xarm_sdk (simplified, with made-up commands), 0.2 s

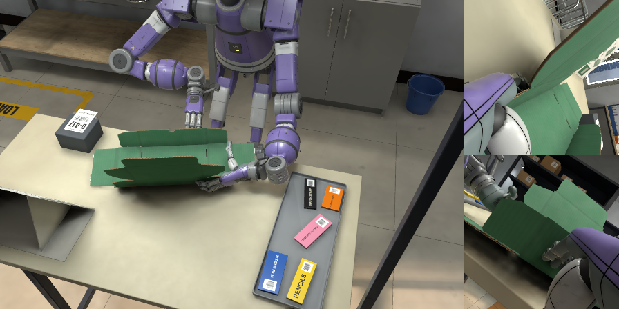R 404 -44 834, 55 13 -83, 80 20 56, 96, tips 15 -13 123, 22 107 124, 4 106 125, -13 107 121. L 562 62 883, -46 -88 6, -77 43 47, 96, tips 15 36 106, 21 -129 107, 3 -129 108, -12 -131 104. Base. Camera 1414 398 1916, -64 -20 -74, -28 96 -2
right.set_servo_cartesian([404.3, -43.7, 833.6, 145.8, 0.1, 103.9])
right.set_gripper_position(850)
right.move_thumb(14.6, -12.5, 122.7)
right.move_index(21.6, 107.1, 123.7)
right.move_middle(3.7, 106.4, 125.2)
right.move_ring(-12.5, 107.0, 121.2)
left.set_servo_cartesian([562.4, 61.8, 882.9, 83.1, -61.9, -21.6])
left.set_gripper_position(850)
left.move_thumb(15.4, 36.2, 106.2)
left.move_index(21.1, -129.5, 107.0)
left.move_middle(3.2, -129.2, 108.4)
left.move_ring(-12.3, -131.1, 104.1)
base.move(0.0, 0.0, 0.0)

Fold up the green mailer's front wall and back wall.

right.set_servo_cartesian([386.3, -48.5, 836.5, 145.9, 0.1, 103.9])
right.move_thumb(14.6, -11.5, 123.7)
right.move_index(21.5, 106.1, 123.7)
right.move_middle(3.7, 105.4, 125.2)
right.move_ring(-12.5, 106.0, 121.2)
left.set_servo_cartesian([562.2, 61.6, 883.2, 83.0, -61.9, -21.5])
left.move_thumb(15.4, 36.1, 106.3)
left.move_index(21.1, -129.4, 107.1)
left.move_middle(4.0, -128.4, 108.6)
left.move_ring(-13.1, -131.1, 104.5)
